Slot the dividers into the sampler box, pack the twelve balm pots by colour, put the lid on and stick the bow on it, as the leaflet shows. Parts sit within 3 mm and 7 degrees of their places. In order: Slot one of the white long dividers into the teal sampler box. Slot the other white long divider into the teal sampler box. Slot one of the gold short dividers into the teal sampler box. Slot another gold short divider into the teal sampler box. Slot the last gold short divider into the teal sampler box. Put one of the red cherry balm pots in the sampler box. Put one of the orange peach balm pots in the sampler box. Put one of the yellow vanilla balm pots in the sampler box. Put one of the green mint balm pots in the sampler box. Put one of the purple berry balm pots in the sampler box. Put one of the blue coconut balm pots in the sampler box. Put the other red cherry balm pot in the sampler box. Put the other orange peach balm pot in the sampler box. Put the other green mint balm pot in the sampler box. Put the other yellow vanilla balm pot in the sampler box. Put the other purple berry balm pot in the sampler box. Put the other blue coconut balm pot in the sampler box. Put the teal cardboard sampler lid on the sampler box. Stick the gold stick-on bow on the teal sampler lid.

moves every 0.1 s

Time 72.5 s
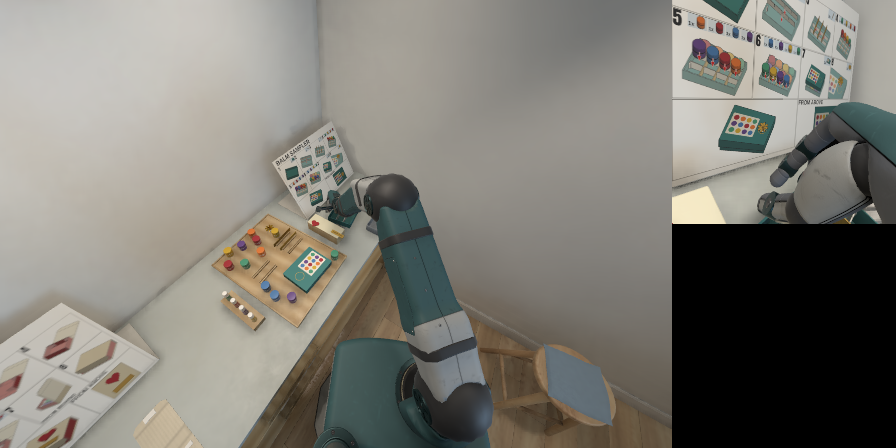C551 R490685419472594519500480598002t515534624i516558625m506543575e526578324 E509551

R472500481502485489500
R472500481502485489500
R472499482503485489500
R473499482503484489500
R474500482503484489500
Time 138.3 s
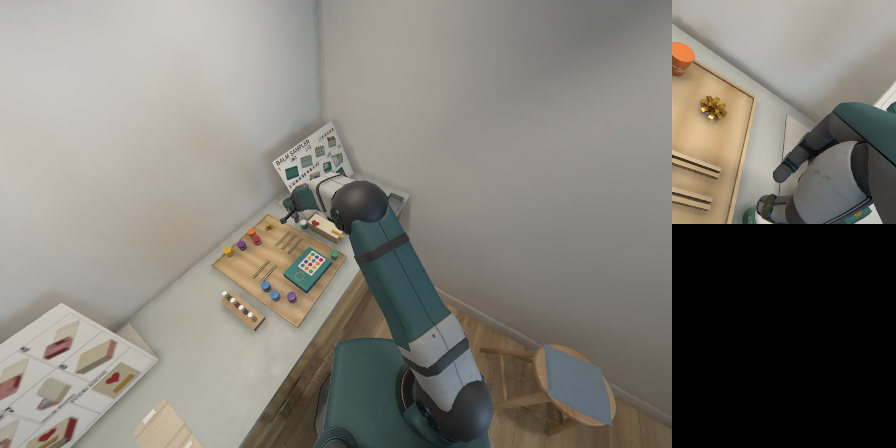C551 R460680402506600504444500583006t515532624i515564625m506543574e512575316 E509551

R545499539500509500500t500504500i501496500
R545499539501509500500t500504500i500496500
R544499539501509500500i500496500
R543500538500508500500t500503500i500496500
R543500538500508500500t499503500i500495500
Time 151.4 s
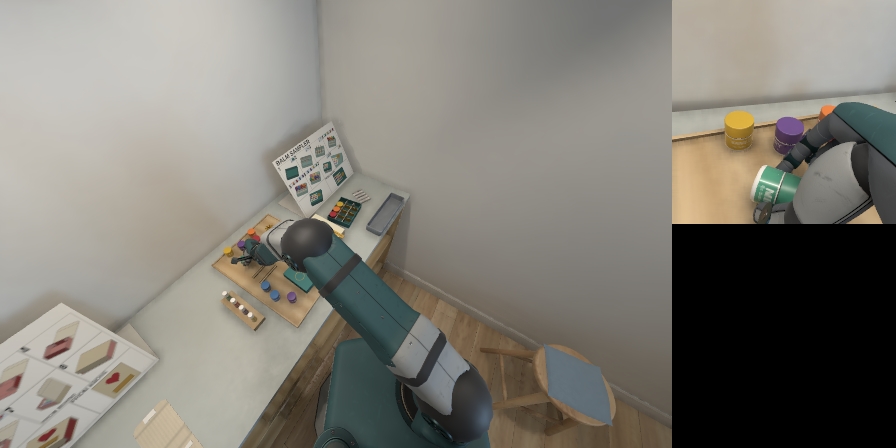C551 R410698363453587488473499596015t515526624i515569625m507543569e488587305 E509551

R497496500507483484500
R497497500507483485500
R497497500507482485500
R497498500507482486500
R497498499508482488500
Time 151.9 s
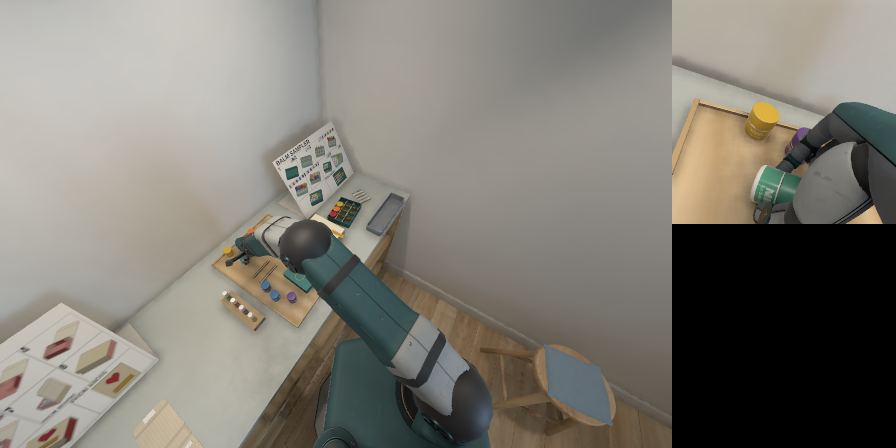C551 R410697364482598489445499583015t515526624i515569625m507543569e487588304 E509551

R498499498510481489500
R498499498511480490500
R498499498511481491500
R498499497511481491500
R498499497511481491500
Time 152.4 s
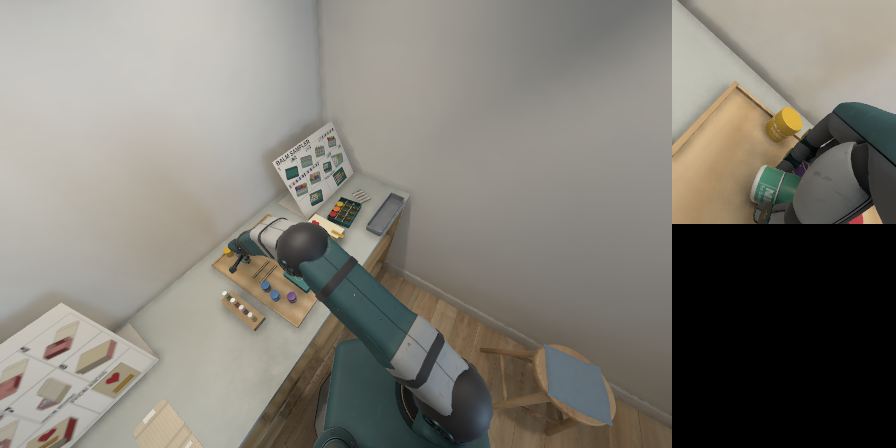C551 R409697363501600505420498560015t515526624i515569625m507543569e486588303 E509551

R498499498512481492500
R499500498513481493500
R500500497514482494500
R500501496515482495500
R500502496515482496500
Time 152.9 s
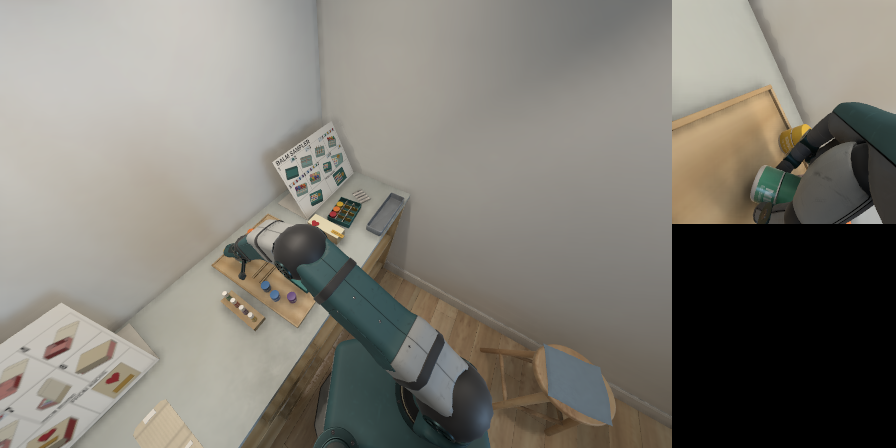C551 R409697363507595530404498529015t515526624i515569625m507543569e485587302 E509551

R501502496516483496500
R501502496517484497500
R501502496518484498500
R502503497518485499500
R502503497518487500500
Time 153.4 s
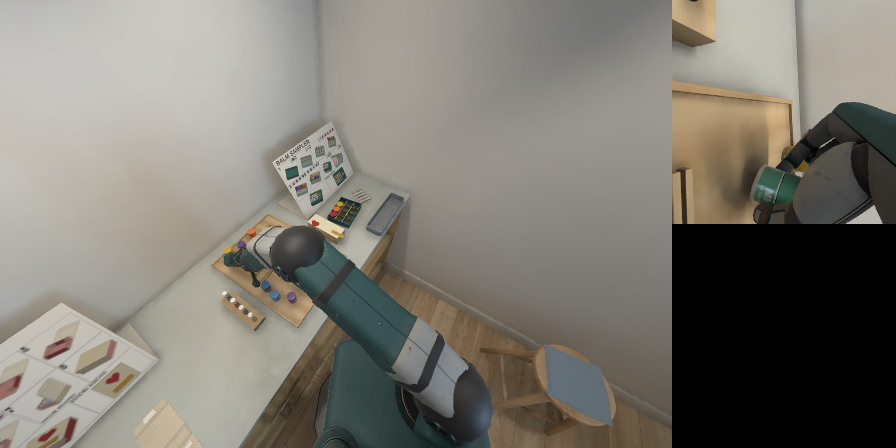C551 R409698362499581558400499500015t515526624i515569625m507543569e485587300 E509551

R502503498516490500500
R501502498513492500500
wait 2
R500500500500500500500
hold
R501501500
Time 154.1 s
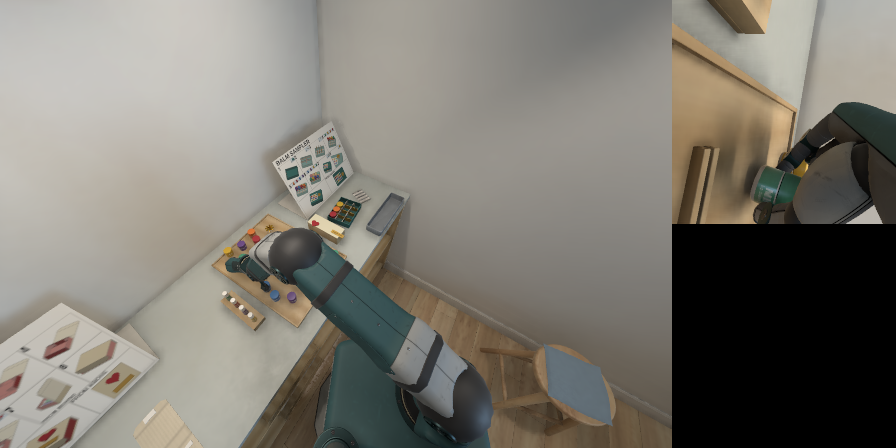C551 R409698362492570571401500488015t515526624i515569625m507543569e484588300 E509551

R501504499
R501506498t500502500
R500505499t500501500i500499500
Rt500499500i500501500
R500500500t500497500i500504500
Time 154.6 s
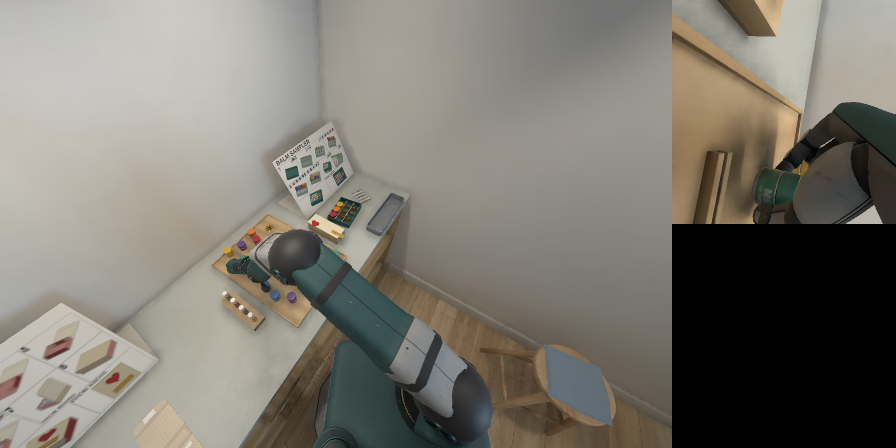C551 R409700362492570571401500488016t515525624i515569625m507543569e483589300 E509551

Rt500495500i500505500
Rt500493500i500506500m500500503
Ri500504500m500500504
Rm500500504
R500499500m500500503
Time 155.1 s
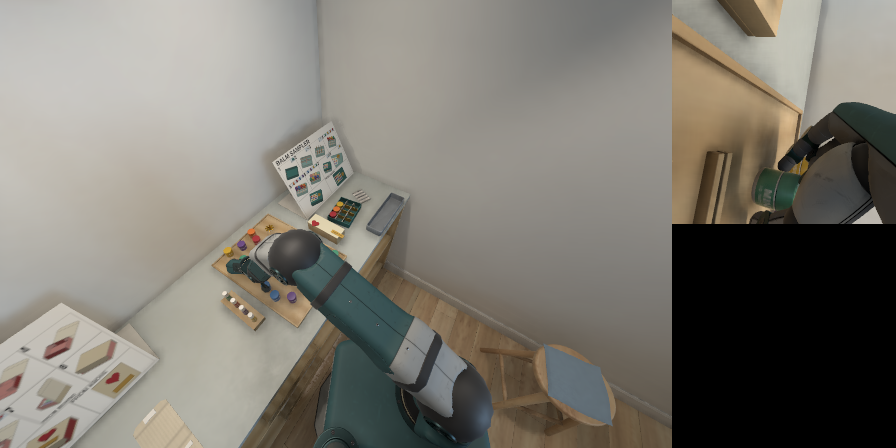C551 R409700362492570571401500488027t515518624i515576625m507543572e483589300 E509551

R500494500498501500500
R500489500494503500500t501501500
R499485501488507500500t501505500i501497500m500500499
R498485501483511500500t501500500i500501500m500500501
R498486502481514502500t500504500i500497500m500500499
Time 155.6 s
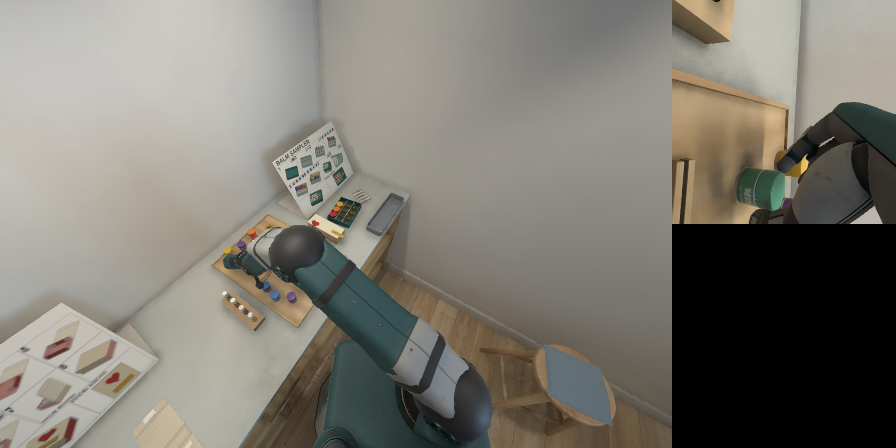C551 R409695361498580561400499497024t515520624i516575625m507543573e485585299 E509551

R499489502481516503500t500499500i500500501m500500501
R499491503482517504500
R499492503483517505500
R500493503484518505500
R500493503484518504500
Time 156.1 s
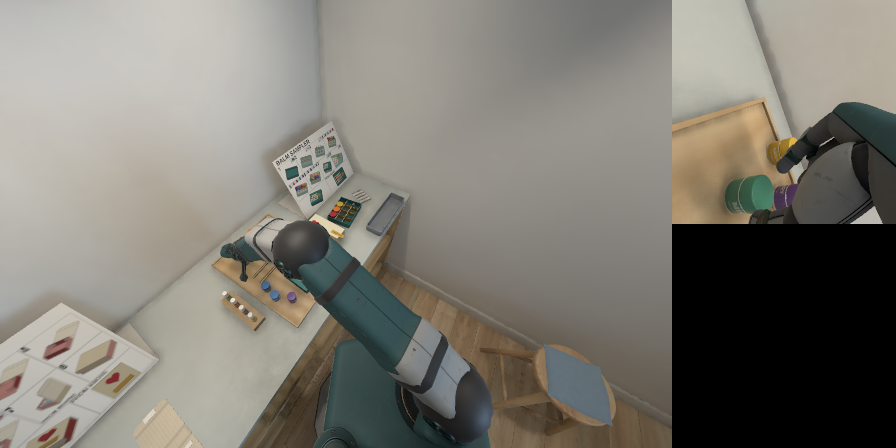C551 R409691362505595532404495528025t515519624i515575626m507543574e487583300 E509551

R500492503484518504500
R500493502485518504500
R500495502487515503500
R500496502491512502500
R501498501495507501500
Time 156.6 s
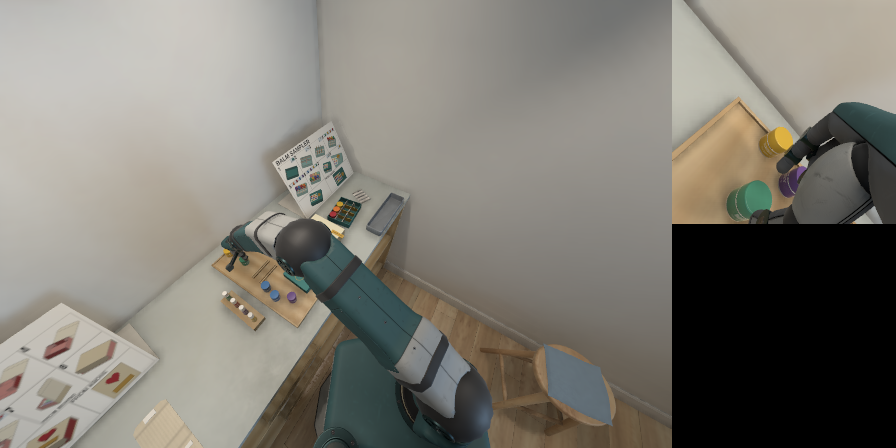C551 R409689362504600507416500554025t515519624i515575626m507543574e487583301 E509551

hold
R500500500500500500500
R500500500
R500501500
R500506501
R500512502
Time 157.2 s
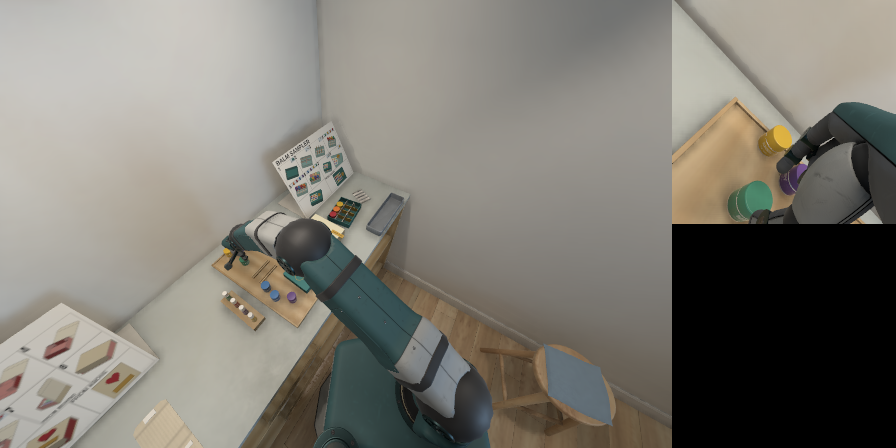C551 R409689362504600506417500556025t515519624i515575626m507543574e487584301 E509551

R500515502
R500513501t500505500i500493499
R501508500
R501504500
Rt500504500i500496500
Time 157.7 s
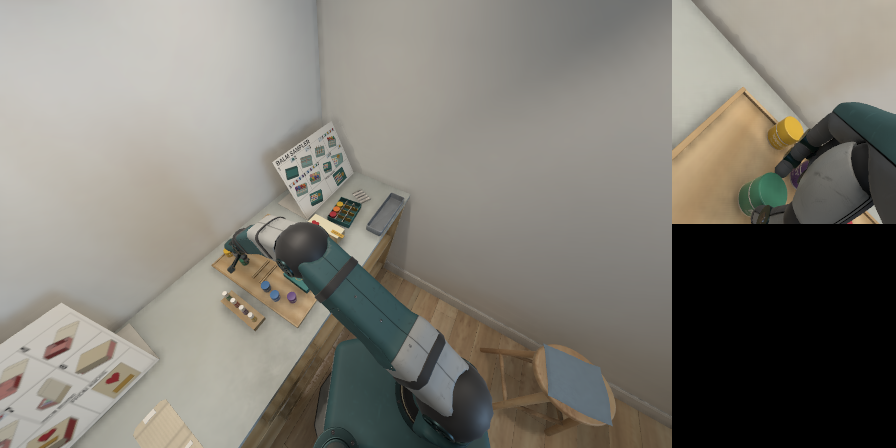C551 R409695362504600506417500556018t515523624i516569625m507543574e486587302 E509551

hold
Rt499500500i499500500
R500500500t500504499i500496499m500500498
R500497500t501505499i501495499m500500497
R500485500t501507499i501493499m500500497
R502471501m500500497
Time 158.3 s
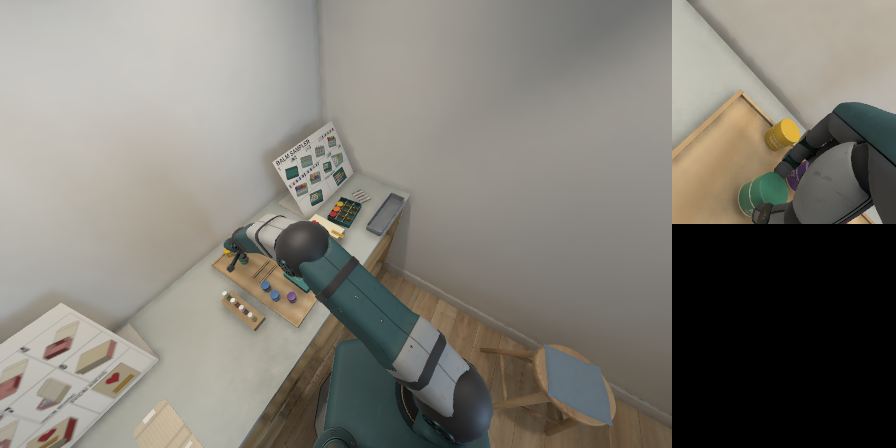C551 R409691362504600506417500556015t515525624i516567625m507543571e487586302 E509551

R509461507500502500500m500500497
R519463516500504500500m500500497
R530476526500507500500m500500497
R538490533500508500500
R542498536500509500500m500500497
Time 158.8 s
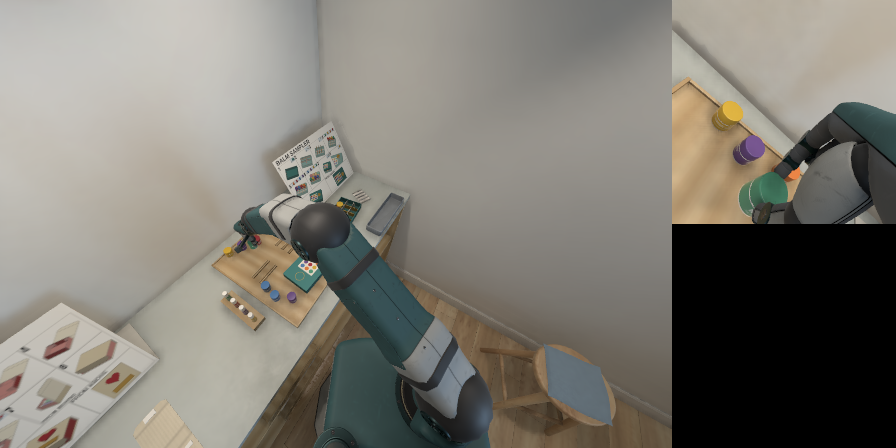C551 R422679374504600506423500564015t515525624i515567625m507543567e494576303 E509551

R543499536500509500500
R544499536500509500500
R545500537500509499500t500506499m500501499
R545500538500509500500
R544500539500510500500
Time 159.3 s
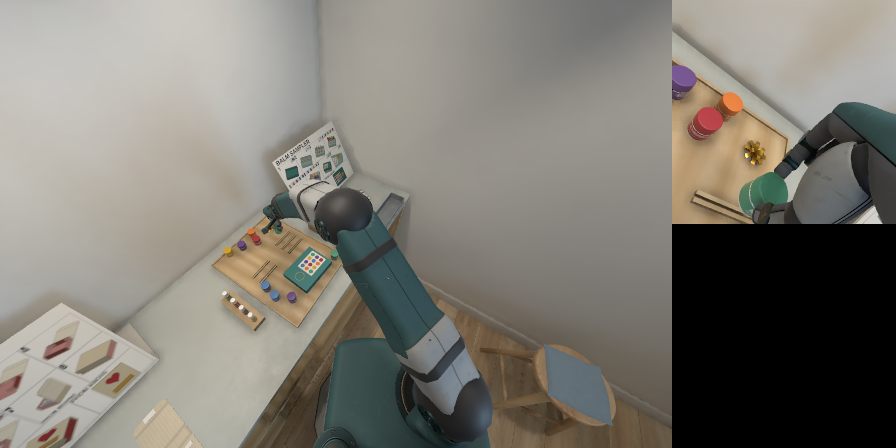C551 R444679392505600505435500576016t515525624i515567625m507544565e504575311 E509551

R544500538500509500500
R544501536500509500500
R544501536500509500500
R545500537500509500500
R545500537500509500500
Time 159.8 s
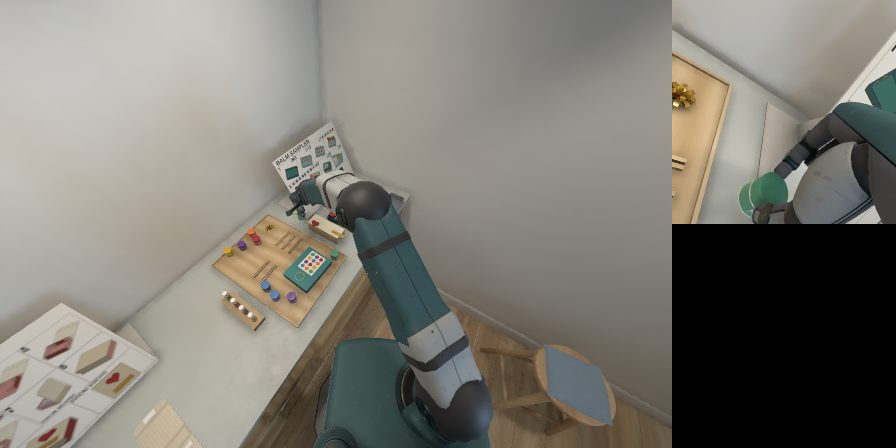C551 R464679408506600503447500585016t515525624i515567625m507544565e513578318 E509551

R546500536500509500500
R545500536500508500500
R545499536501508500500
R545500536501508500500
R545500537500508500500
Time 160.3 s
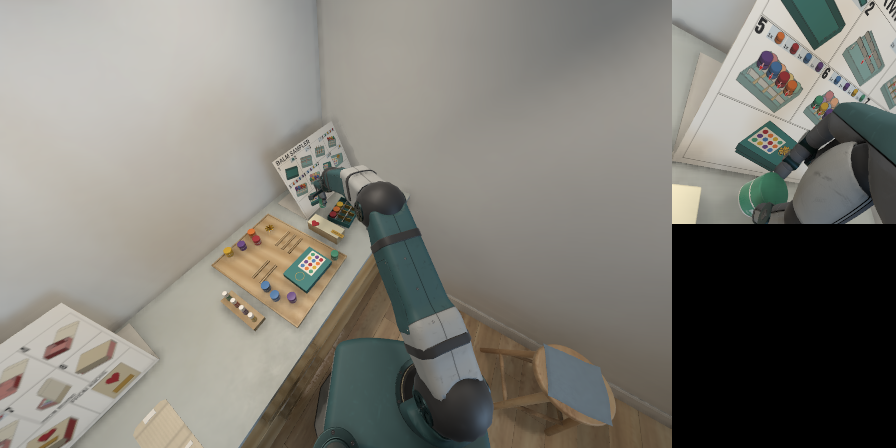C551 R488679428506600503461500592016t515525624i515567625m507544565e522585326 E509551

R545499537500508500500
R545500536500507500500
R544502534501507500500
R539506531501506500500
R525514520501504500500
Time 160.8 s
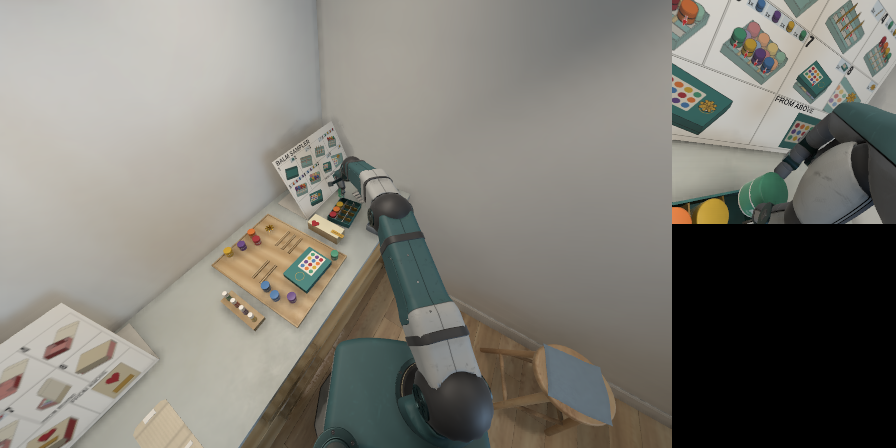C551 R509681445507600501473500596016t515525624i515567625m507544565e531599334 E509551

R510521508
R502515501
hold
hold
R500500499
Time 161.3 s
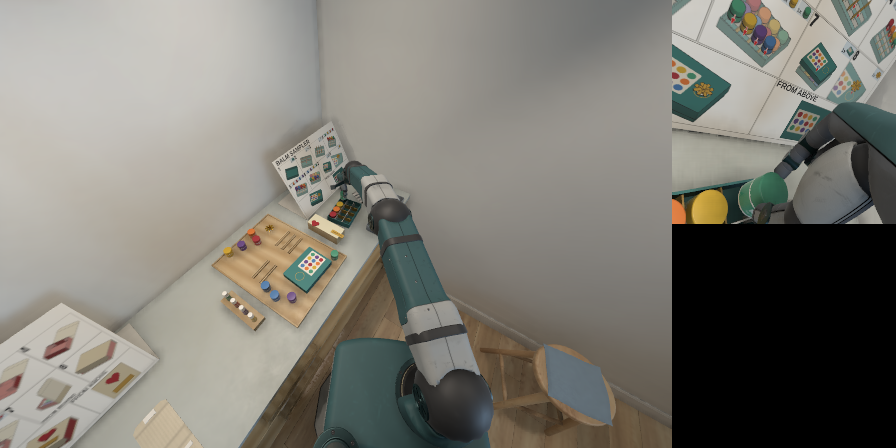C551 R510686446507600502474500596016t515525624i515567625m507544565e532605335 E509551

hold
hold
R499501500500499500500
R499503500500499499500
R499508500
R500513500
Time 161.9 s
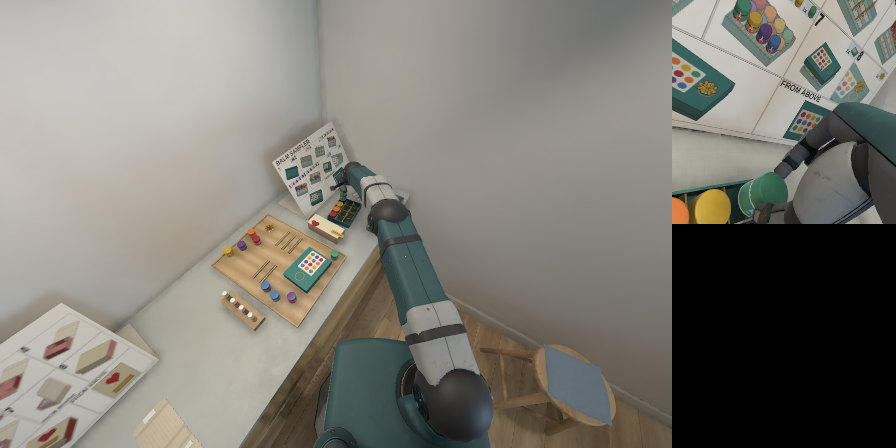C551 R510687445507600502473500596016t515525624i515567625m507544565e532606335 E509551

R500515500
R500514500
R499514500
R499514500
R500510500
